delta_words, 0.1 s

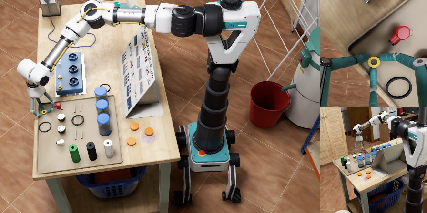R -553 1537 1186, 0 100 0, 54 0 -84, 25, tips 0 -18 200, 16 10 199, -18 10 200. Base. Camera 2414, 1 78 62, 100 -1 0

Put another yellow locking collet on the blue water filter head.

R right 1 down 2 away 1 tipaway 0 close 10t500503500i497499500m504499500 B500500500
